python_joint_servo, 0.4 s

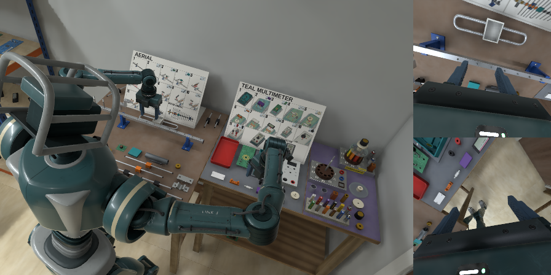R joints 119 68 -123 89 101 -86 40, 459 -440 182, 0 0 -100, -39 -92 0, 110. L joints 91 28 -98 69 94 -84 55, 570 175 120, -1 0 -100, 24 -97 0, 62. Torso joints 431. Base. Camera -242 -517 1056, 64 30 -71, 52 -85 11
right.servo_j([2.085, 1.193, -2.139, 1.557, 1.758, -1.493, 0.700])
right.gripper.move(0.110)
left.servo_j([1.597, 0.486, -1.715, 1.206, 1.649, -1.460, 0.959])
left.gripper.move(0.062)
torso.move(0.431)
base.move(0.000, 0.000, 0.000)

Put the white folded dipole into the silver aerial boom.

right.servo_j([2.085, 1.194, -2.139, 1.556, 1.759, -1.492, 0.699])
left.servo_j([1.482, 0.222, -1.687, 0.620, 1.635, -1.422, 0.643])
left.gripper.move(0.056)
